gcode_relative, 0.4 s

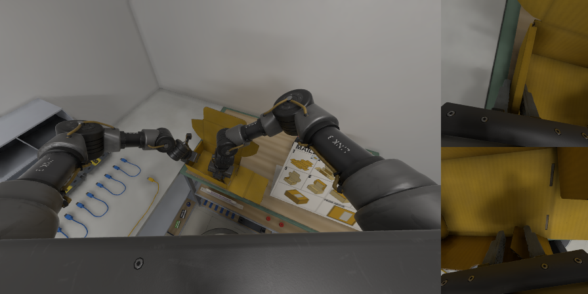R 440 2 51, 5 12 -99, -31 -94 -12, 36. L 565 134 45, 39 -21 -90, -46 -89 0, 17. Base. Head -1 54. Camera 123 -1 755, 58 -1 -81, -2 -100 0

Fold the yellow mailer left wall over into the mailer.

T2 G91 G1 X-1.7 Y0.1 Z0.1
